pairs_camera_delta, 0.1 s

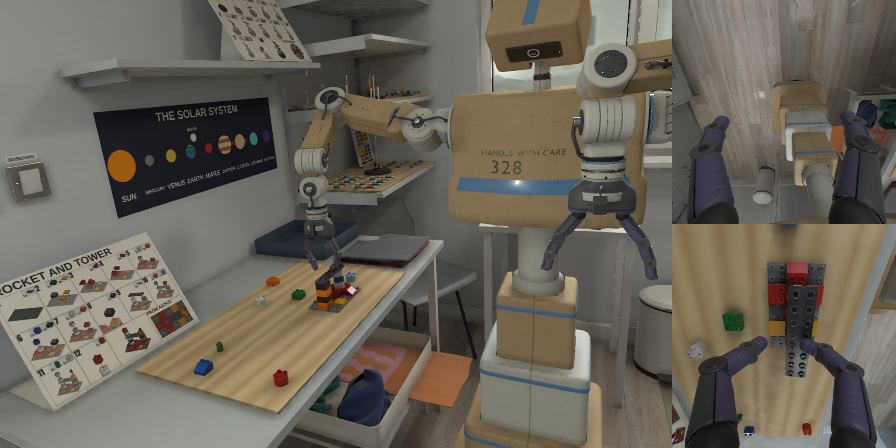R -36 123 1322, 10 96 26, 88 3 -47, 37, tips 0 -28 146, 0 26 145. L 427 70 746, 10 96 27, -88 -5 48, 126, tips 0 75 146, 0 -74 147. Base. Camera 591, -10 -96 -27

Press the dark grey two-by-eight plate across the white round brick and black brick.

R: position x=+0 y=+9 z=+3 rotation rx=+0.3 ry=-0.1 rz=+0.4 grip=+2 thumb thumb_x=+0 thumb_y=+0 thumb_z=+0 index index_x=+0 index_y=+2 index_z=+2 | L: position x=-1 y=+0 z=+0 rotation rx=+0.1 ry=+0.0 rz=-0.1 | base forward=+0 left=+0 turn_left=+0.0
